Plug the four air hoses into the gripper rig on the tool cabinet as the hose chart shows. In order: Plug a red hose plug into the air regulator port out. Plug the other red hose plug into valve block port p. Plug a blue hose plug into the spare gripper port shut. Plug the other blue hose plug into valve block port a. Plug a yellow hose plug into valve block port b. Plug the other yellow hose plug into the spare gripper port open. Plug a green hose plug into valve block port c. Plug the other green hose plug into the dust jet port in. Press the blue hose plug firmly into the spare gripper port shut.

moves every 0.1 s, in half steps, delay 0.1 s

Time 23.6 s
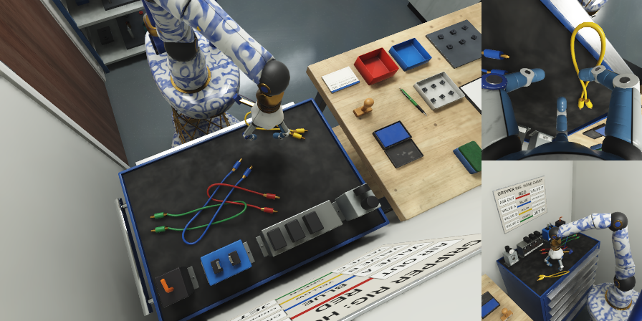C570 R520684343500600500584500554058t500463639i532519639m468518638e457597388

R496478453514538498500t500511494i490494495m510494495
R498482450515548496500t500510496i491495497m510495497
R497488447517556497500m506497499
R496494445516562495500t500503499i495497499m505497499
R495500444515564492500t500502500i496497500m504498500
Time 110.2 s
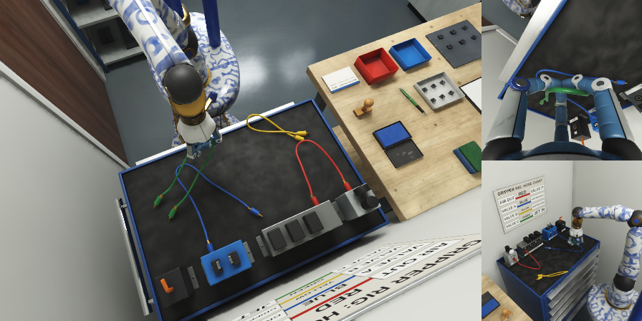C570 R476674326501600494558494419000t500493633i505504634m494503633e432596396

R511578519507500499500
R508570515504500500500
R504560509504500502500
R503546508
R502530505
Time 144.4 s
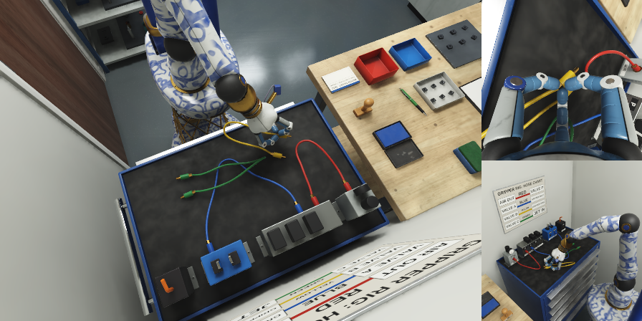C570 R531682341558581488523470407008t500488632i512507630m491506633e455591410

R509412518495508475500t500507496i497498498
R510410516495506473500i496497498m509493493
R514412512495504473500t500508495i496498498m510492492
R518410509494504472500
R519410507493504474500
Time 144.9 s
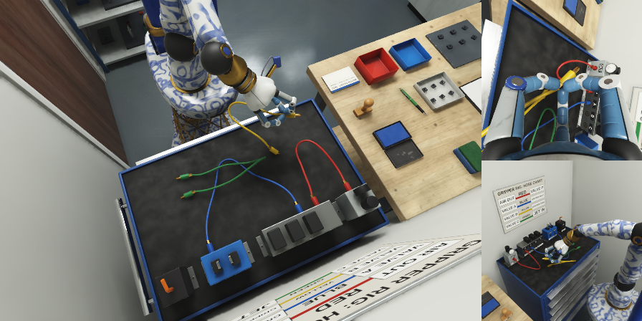C570 R534658345574565481509462408005t500489632i508505627m492507633e460591431

R519410503493504474500
R520410501493504474500e508506533
R519408498494504477500e508506529
R517408497494506477500e504506524
R513408493495510479500e503506521
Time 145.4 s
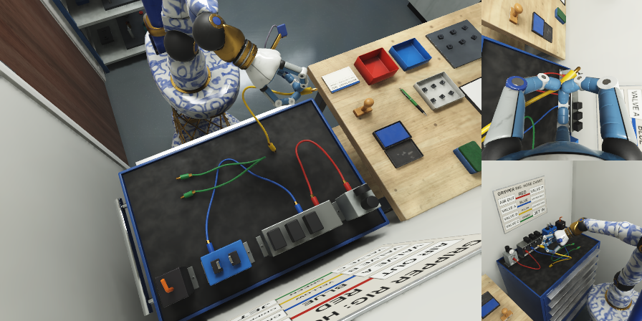C570 R540633345585546473496455411004t500490632i508505627m493508633e462593440

R512408490494512481500e494504517
R509408487493512483500e488502512
R503408481494514486500e491500509
R500412473495518488500e488498501
R497418465495522488500e491498496
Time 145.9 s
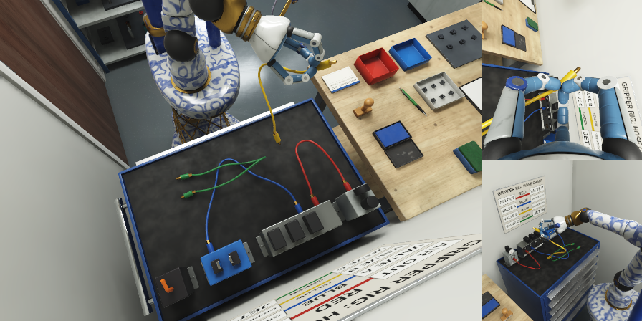C570 R542607341586532461479453415004t500490632i508505627m493508633e460593442

R486430448494526490500e503498490
R479444434495528493500
R475462425496530496500
R471476419499530497500
R468490417500530500500
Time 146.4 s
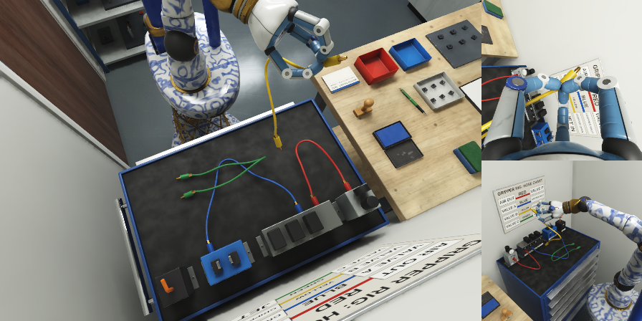C570 R537592324576525440456451425004t500490632i508505627m493508633e461592435

R466500416500528500500
R465510418500528500500
R464518415499528502500
R465528418503526504500
R465538422504524504500
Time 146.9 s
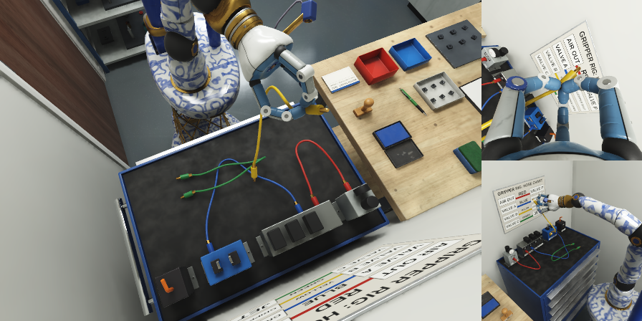C570 R527594301558526423439452438004t500490632i508504627m493508633e460591422

R473544442506518505500
R482546460508514506500
R485548468511512505500
R488560474514512507500
R493578483517510511500
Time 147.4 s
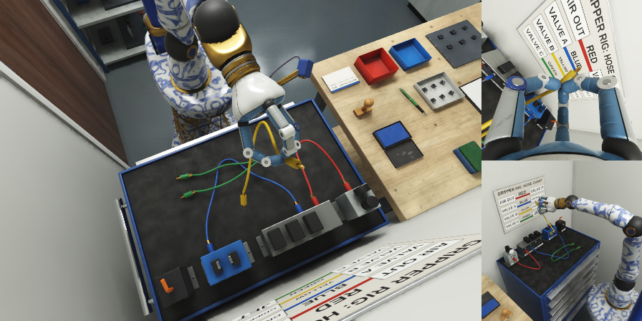C570 R521606287545535418432454443004t500490632i508504627m493508633e453591408

R498590495521508512500t500507496i500500501
R499590502523506512500i499499501m510491492
R500590509523506512500
R502590514523504512500t500508495
R504590520524504510500i498499500
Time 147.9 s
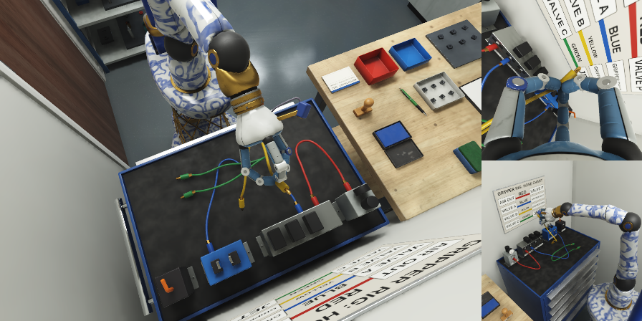C570 R520628286536553423433457439003t500490633i507504627m493508634e451592402

R504588520522504509500
R504588520521502511500
R505590518521502511500
R504590515522502509500e497516456
R504590513521502508500e499518453
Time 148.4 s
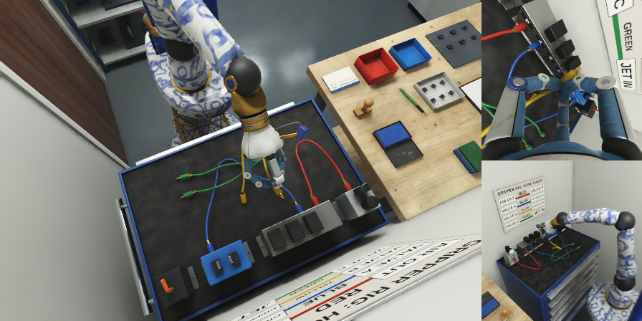C570 R521656292528572436435465432003t500490633i507504627m493508634e452595392

R504592509519502507500e503518453
R508590506517500506500t500508495e509520451
R511580496513500506500m511490491e512524450
R512566486509500504500e513528451
R514548476t500509494e512526457
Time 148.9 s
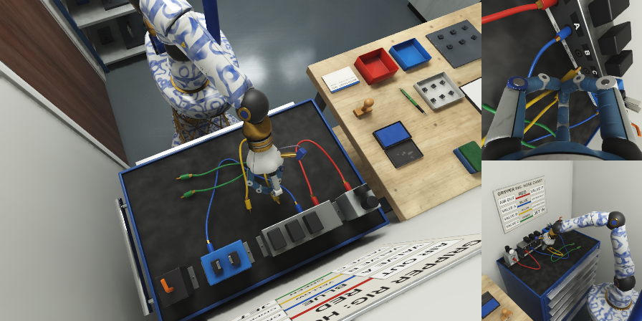C570 R523680294522582448437471428003t500490633i507504628m493508635e455601378

R513526473i498499499m511490490e511522465
R511512479
R505502485t500508495i499500500m510490491
R504498491t500507496i500500501m508491493
R503500495
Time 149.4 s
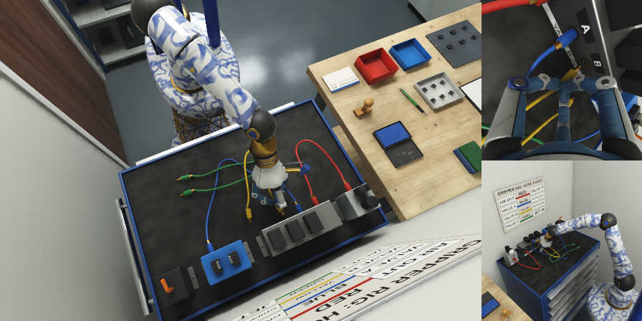C570 R526685288522583449437472428002t500491633i507504628m494509635e456605372

hold
Rm508490492
hold
hold
R500498500
hold
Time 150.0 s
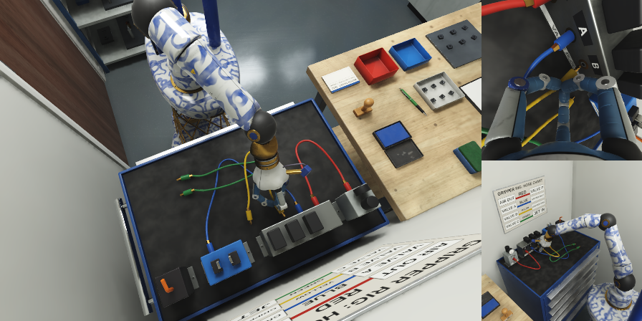C570 R526685287522583448437472428002t500491634i507504628m494509635e457605372

hold
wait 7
R499500497
R498502495
R496502494
R496502494
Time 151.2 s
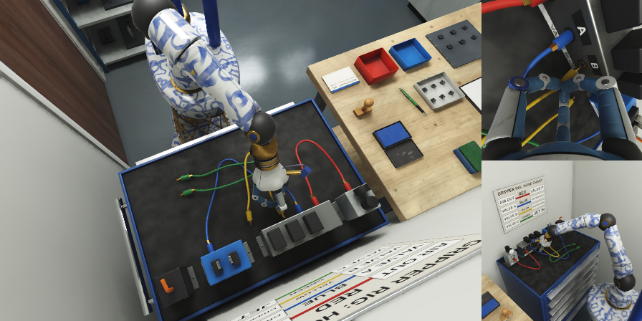C570 R526686286522583448437472428002t500491634i507504628m494509635e456606371

R500502496
R503500495
R504500493
R504500491
R505498494
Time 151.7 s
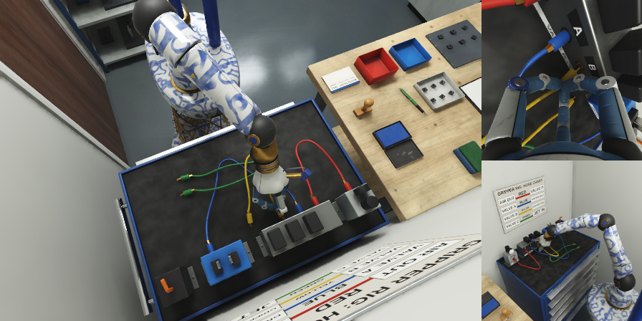C570 R526686285522583449437472428002t500491634i507504628m494509635e457607370

R505494498
R508494497t500508495i498500500m509490492
R510494498t500508494i497499499m510489490
R509494496496498498500t500509493i497498498m512489489
R510496494493498496500
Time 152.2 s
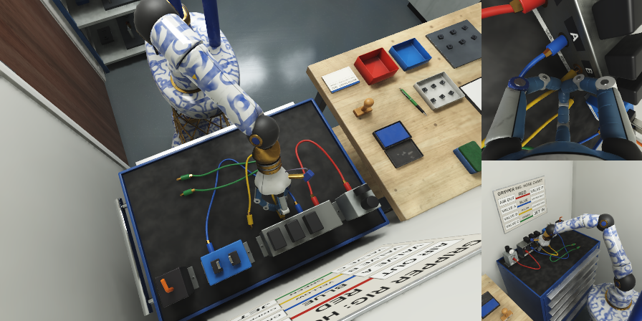C570 R528685284522583448437472428002t500491634i506504629m493508635e458607370

R509498491491500496500
R509500491491500496500
R511498487491498496500
R512498486491498496500
R512500481491498496500
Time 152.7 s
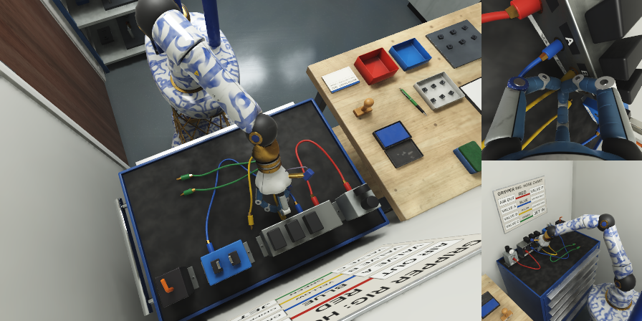C570 R529684283525578442435469430003t500490634i506503628m491507635e459606372

R512500479493498496500
R510500485
hold
R505498494
R501500503
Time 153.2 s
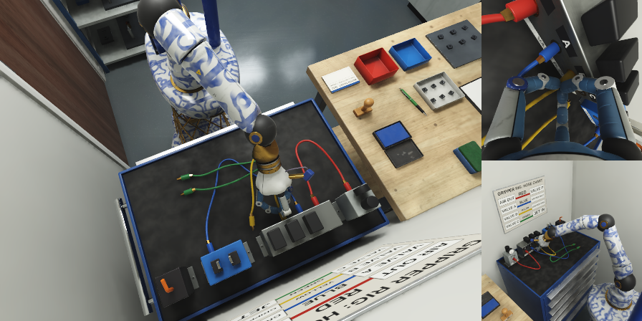C570 R529684282526576440435468431003t500489634i506503628m491507635e460606372

R501500507
R500498509
R499498506
hold
hold
hold
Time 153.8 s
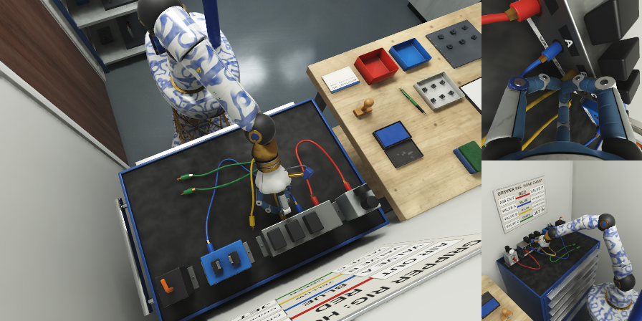C570 R529685283526575440435467431002t500491634i506503628m493509635e460605373

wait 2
R497498505t500507494i499499499m510490490
R498498508t500500497i504502502m502495494
R496498512t500491500i510506504m493501497
R494496517t500488499i511507504m489503498
R491496518t500488500m488503499
R491498518t500495499m493502500
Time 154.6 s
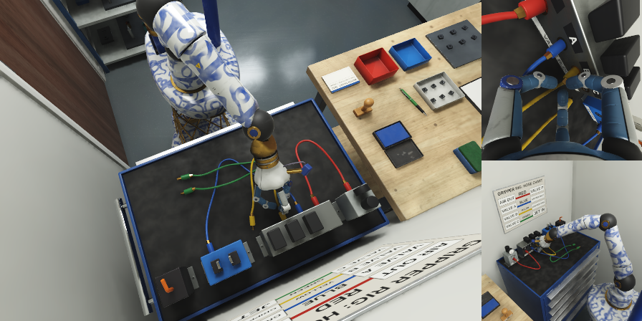C570 R528684285526575440436467431019t500482633i515509632m486510632e459604375

R490492520t500499500
R491484522
R491474522
R491472522
R493480514
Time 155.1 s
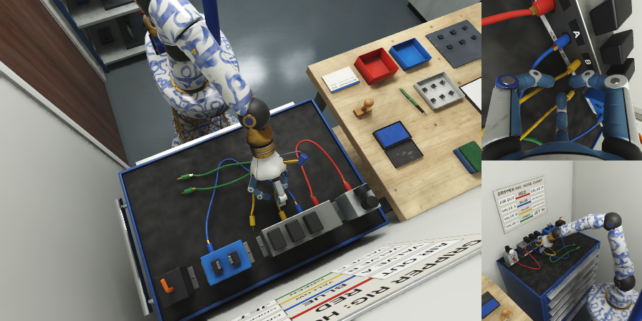C570 R525679291526575440436467431026t500479633i518511633m482511632e457599383

hold
hold
hold
hold
R464488487509522504500e493504492
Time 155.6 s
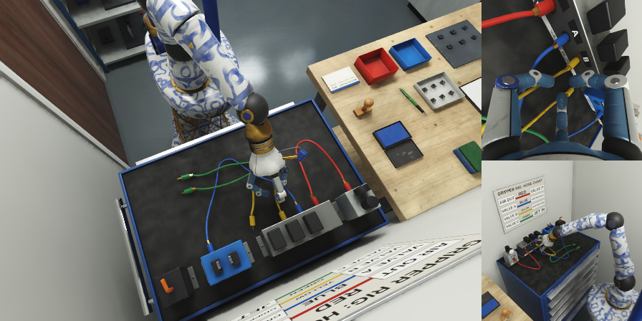C570 R525679292526575440436467431026t500479633i518511633m482511632e457599384

R430478474517542506500
R425484472521544504500
R438496476519538503500
R457502483512528504500
R473502491505516503500
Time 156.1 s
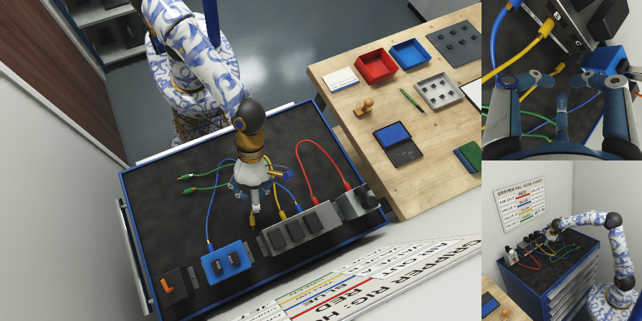C570 R508676286504585447416474452026t500479633i518511633m482511632e455601379

R488500496504508502500
R495500497
hold
hold
hold
hold
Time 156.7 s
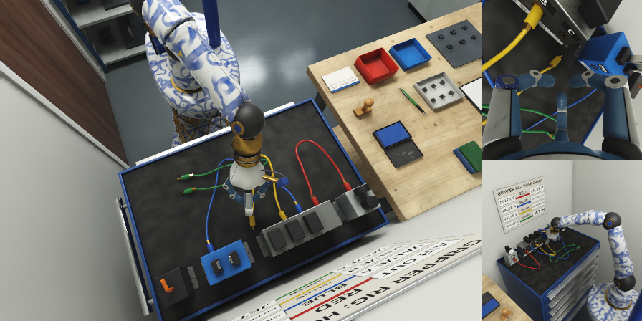C570 R506676285502586448415474454026t500479633i518511633m482511632e456601379

R494502499500492500500
R487506498500484500500
R486520497500484500500
R492534498500488500500
R496540498
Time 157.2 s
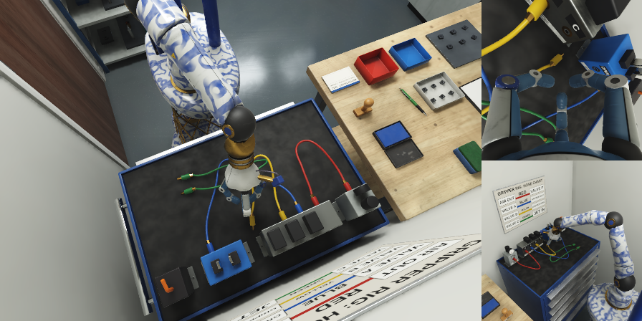C570 R504681285507586449420474446026t500479633i518511633m482511632e453601378

R498542499500498500500
R503542499
R507540495
R516526486e504518470
R523516476e505522467
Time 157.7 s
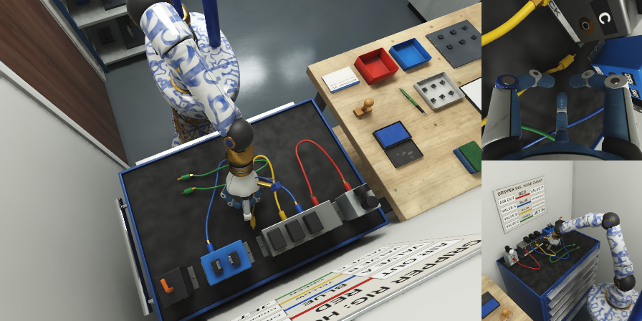C570 R506691283507586449421474445026t500479633i518511633m482511632e454604373

R521516477e512520472
R516518486
R508518493
R502516496t500503500i498498500m502499500
R500512500t500505500i496497500m504498500
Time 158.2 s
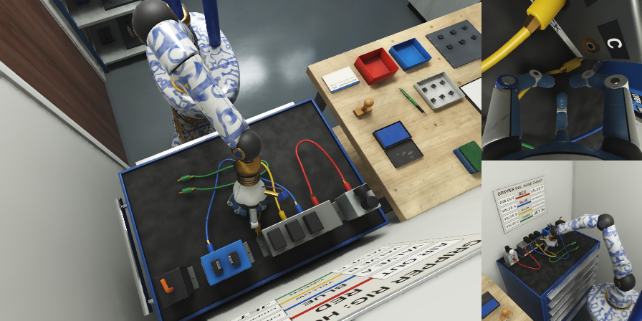C570 R510695280508586449421474445025t500480632i518510633m482511632e457608368

Ri496497500
R497510496t500503501i495497500m504498500
Rt500503501i495498499m504498500
R496510496i495498500m504498501
Rt500503501i496498500m504498500
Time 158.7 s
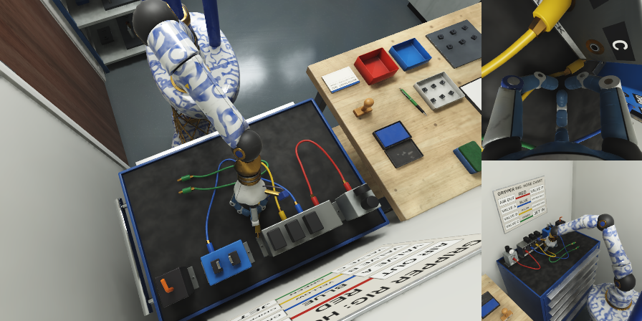C570 R510696280508586449421475445011t500486631i511507632m488508633e457608368

Rt500498501i496497500m504497500
R496510496i496497500m504497500
Ri496497500m504497500
Ri496498500m504497500
Ri495498500m505497500
Ri495498499m505498499
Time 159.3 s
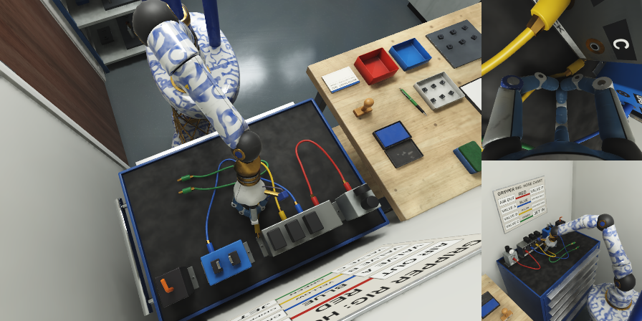C570 R510696280508586449420475445003t500486630i506502634m493503634e457608368

R495502497i494498499m506497499
R494496499t500499502i496499497m504499497
R491494504t500502501i493498495m507498495
R488492510t500501501i495499497m506498497
R487490513t500505501m507498498
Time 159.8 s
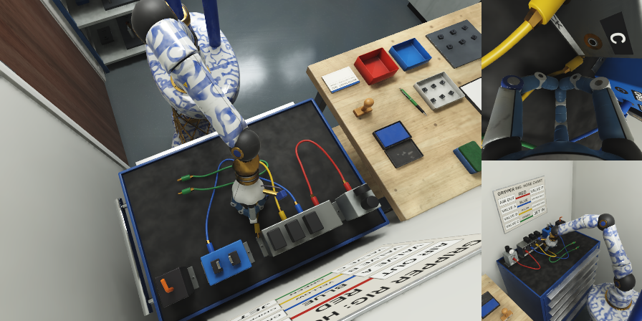C570 R508694281508586449421474445001t500487632i505501634m493502634e456607370

R486490515
R485488513t500505501
R488488512t500505500
R491488509t500506499i494499497
R492492507t500507499
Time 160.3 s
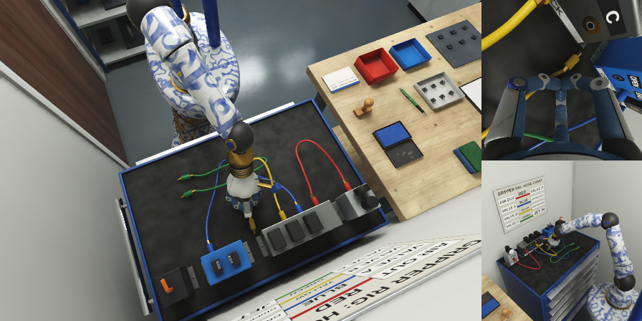C570 R505692284508585449421474445000t500491634i506502636m494502636e454604374

R496496504t500507499
R497496501t500507498
Rt500504497i494497495m507496495
Rt500506495i490494492m511493492
Rt500509493i486492489m514491488
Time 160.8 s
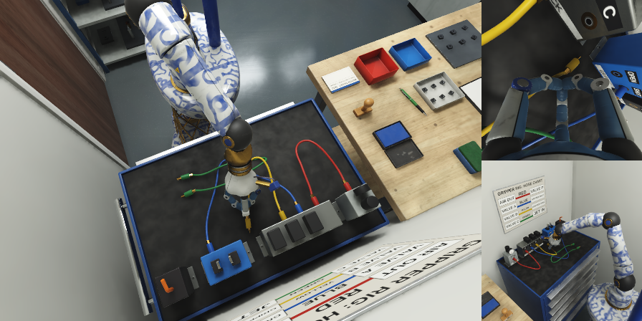C570 R504691285507586449421474445000t500493635i506504636m494504637e454603375

Rt500510493i485491488m515491487
Rm515491487
hold
hold
hold
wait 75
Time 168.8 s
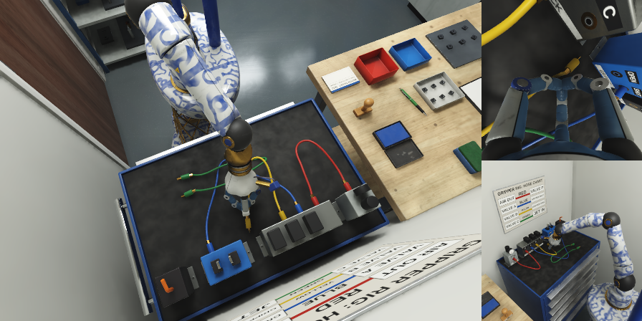C570 R504691285507586449421474445000t500493634i505503636m495504636e454603375

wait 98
R500494500
R500490500t500506494i489494490m511493489
R502492496500502500500t500497497i500500494m500500494
R504494491500506500500t500488498i510506496m490506496
R504496488500508500500t500487500i512508498m488507498
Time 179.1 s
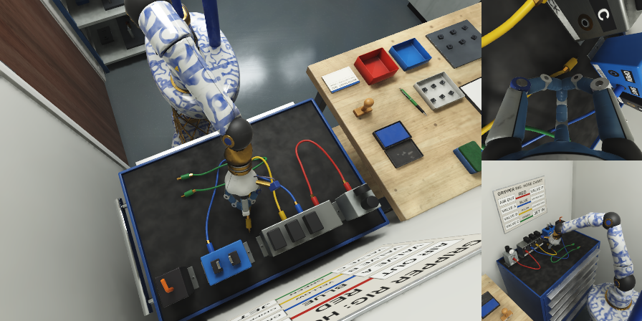C570 R504689284507586449420474446000t500491632i506503633m494504634e454603375

R504496488500508500500
R503496490500508500500t500495500
R504496491500508500500
R505496489500508500500i501500500
R504496488500508500500
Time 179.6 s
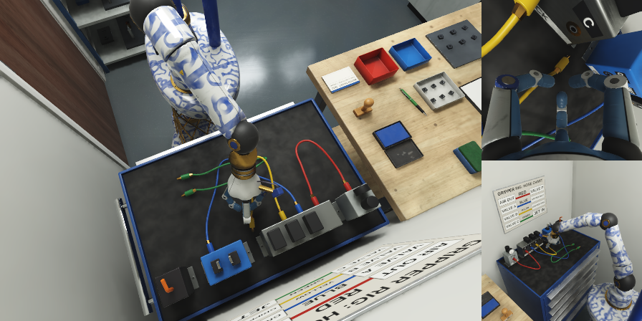C570 R505688281503586449416474452025t500479632i518511633m482510633e456605373

hold
R501498498498502499500
hold
R500500500
hold
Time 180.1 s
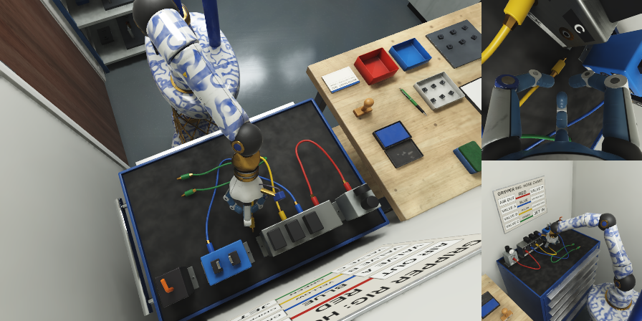C570 R506688280501586448415474455025t500479632i518510633m482510633e457605372

hold
R507510495500496500500
R514520489500492500500
R514530489500492500500
R511532492500494500500
R506526496
